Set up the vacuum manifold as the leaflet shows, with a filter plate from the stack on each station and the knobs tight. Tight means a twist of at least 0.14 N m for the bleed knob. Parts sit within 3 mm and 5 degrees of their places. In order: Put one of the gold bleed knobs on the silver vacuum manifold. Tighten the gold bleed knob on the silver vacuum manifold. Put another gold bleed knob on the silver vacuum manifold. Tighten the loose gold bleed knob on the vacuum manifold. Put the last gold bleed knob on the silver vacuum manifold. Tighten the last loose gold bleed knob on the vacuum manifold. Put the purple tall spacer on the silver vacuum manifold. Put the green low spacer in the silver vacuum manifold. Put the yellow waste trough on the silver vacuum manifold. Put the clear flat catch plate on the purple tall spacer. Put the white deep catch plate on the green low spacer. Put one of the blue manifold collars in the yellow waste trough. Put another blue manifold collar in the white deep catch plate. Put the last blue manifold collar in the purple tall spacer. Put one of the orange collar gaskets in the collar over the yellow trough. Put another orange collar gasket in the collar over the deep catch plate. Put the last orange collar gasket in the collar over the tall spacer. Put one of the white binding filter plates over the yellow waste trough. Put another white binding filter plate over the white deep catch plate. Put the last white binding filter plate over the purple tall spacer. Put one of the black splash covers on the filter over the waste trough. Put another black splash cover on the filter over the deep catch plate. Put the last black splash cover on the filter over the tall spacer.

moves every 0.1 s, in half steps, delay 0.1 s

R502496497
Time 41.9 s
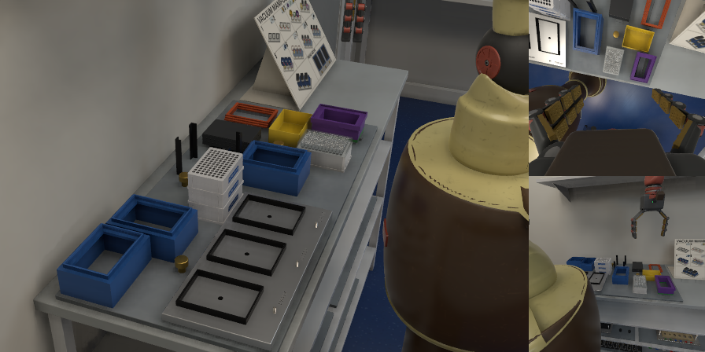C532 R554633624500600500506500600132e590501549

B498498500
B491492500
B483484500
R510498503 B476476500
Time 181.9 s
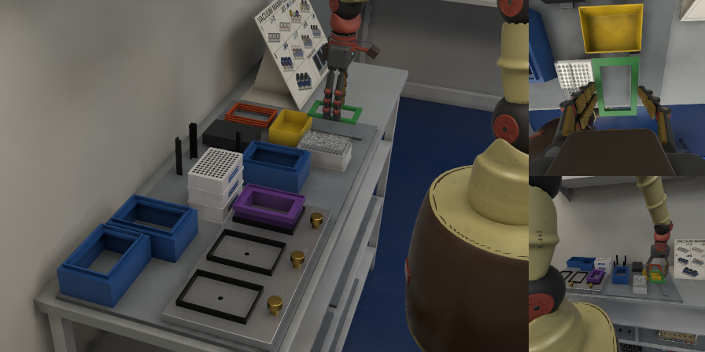C532 R550691639500600501531499595085e594551575

R456500390
R454498391
R452498390
R453500388
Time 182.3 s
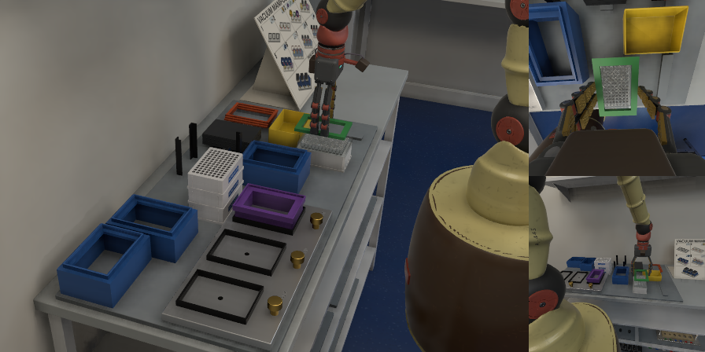C532 R540691617500600501531499595085e591547564

R455502389
R456500390
R457498388
R457498386
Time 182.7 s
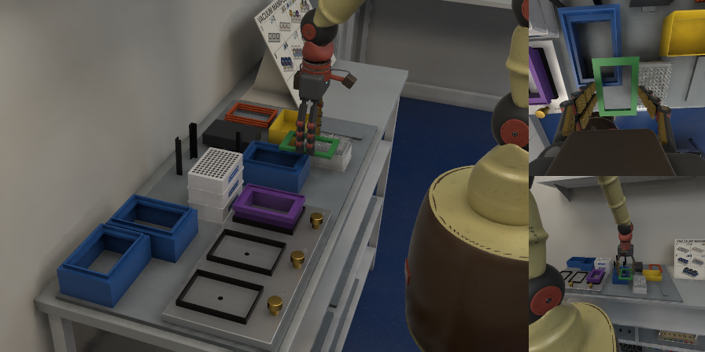C532 R531692595500600501531499595085e589545554

R456496387
R455496389
R455494392
R456496390
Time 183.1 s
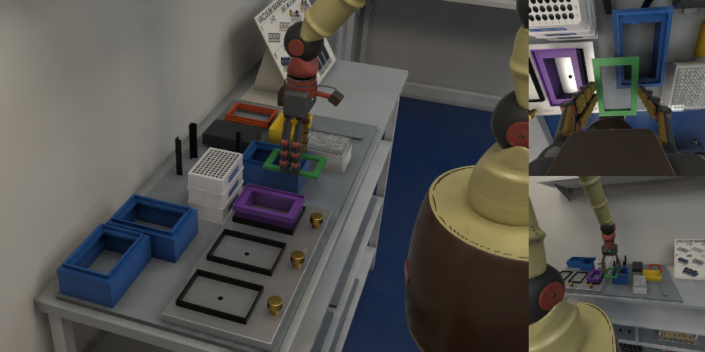C532 R521692573500600501531499595085e586544544

R455498392
R454502391
R454502391
R455500392
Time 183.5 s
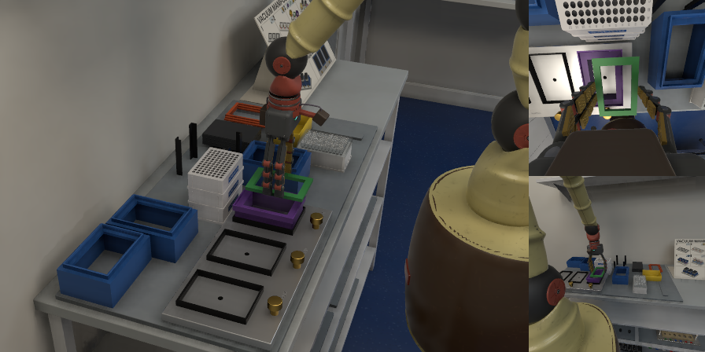C532 R512693551500600501531499595085e581545536

R456498390
R458498391
R461498402
R468502418
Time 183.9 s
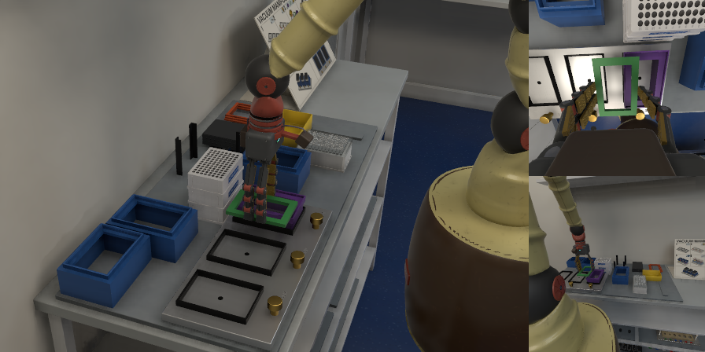C532 R503693529500600501531499595085e576547527

R473514435
R481526449
R486536466
R492538479
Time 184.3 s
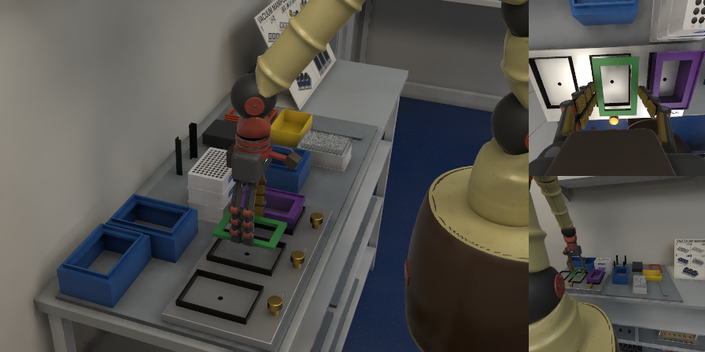C532 R498698517500600501531499595085e570551523

R496530491
R502518497
hold
Re482502499
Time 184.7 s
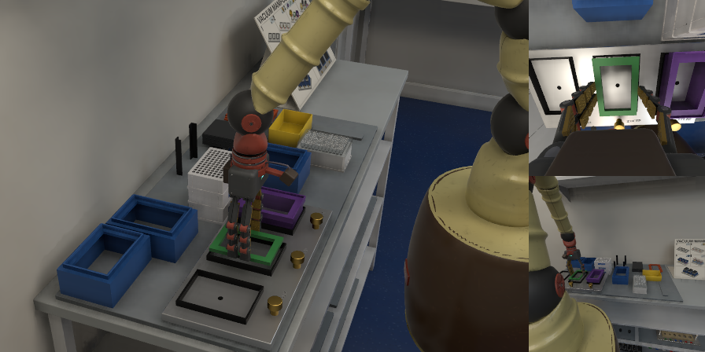C532 R498703516500600500531500595085e567553522

R501496503
hold
hold
R502496501
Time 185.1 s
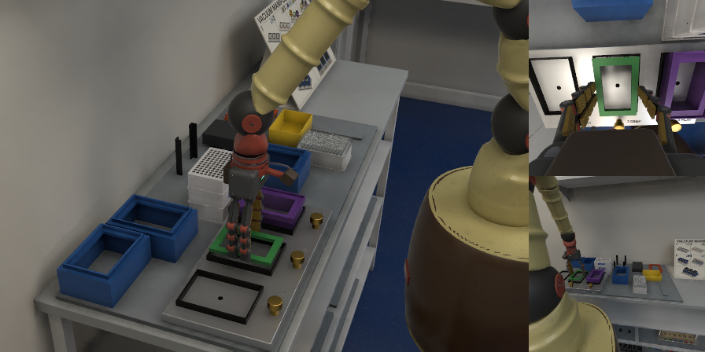C532 R497703516500600500531500595085e566553522

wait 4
R501496505
hold
hold
R503498502
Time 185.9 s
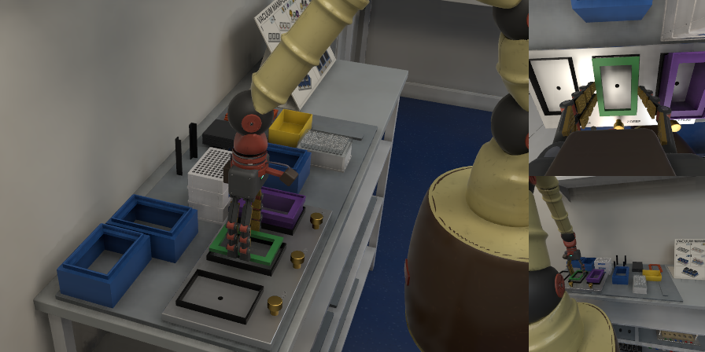C532 R497703516500600500531500595085e566553522

hold
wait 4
R502500501
R502506501
R503512502
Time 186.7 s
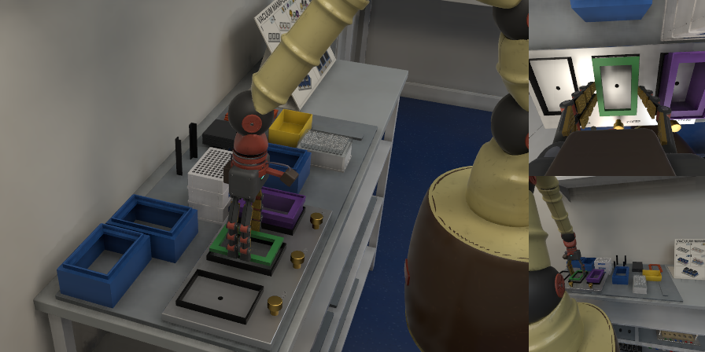C532 R498704516500600500531500595085e566554522

R503514502499502502514
R502508501499502502509
hold
hold
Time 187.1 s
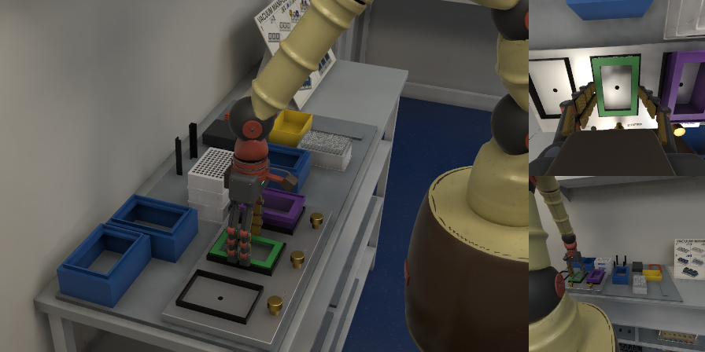C532 R498706516500600500531500595085e565555522

hold
hold
hold
hold
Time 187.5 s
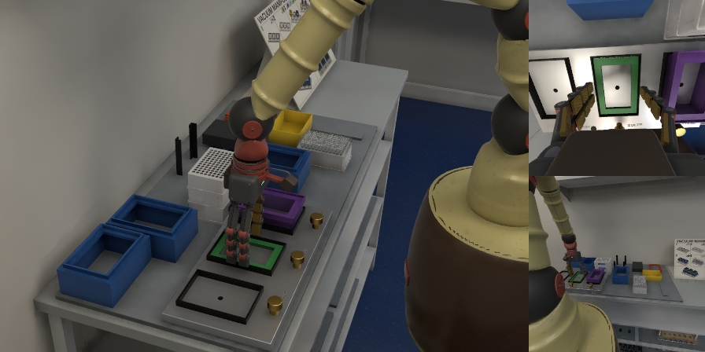C532 R497706516499600500531500595094e565555522

R504486505
R506472510500502500512
R507448520500506500500
R507430532500510500500
R508414545500514500500
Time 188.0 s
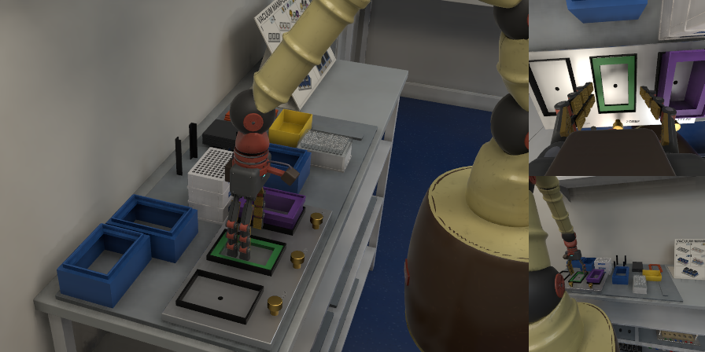C532 R498700519499600500534500594094e571550524

R511410556500518500500
R515414572500524500500
R518422587501528498500
R521444601501532498500
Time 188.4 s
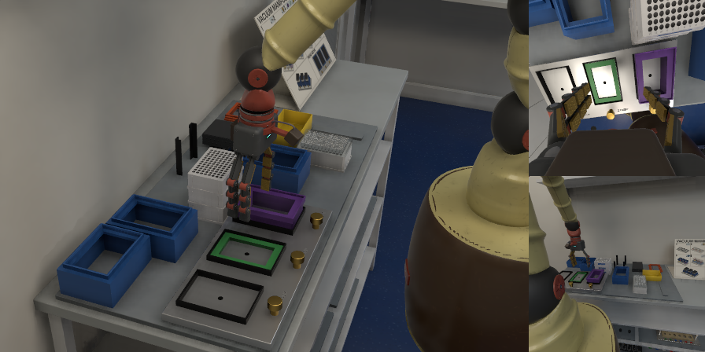C532 R500683531498600499547501588106e582542529

R520466610501536498500
R522492611501536498500
R520506610501536498500
R522514611501536498500
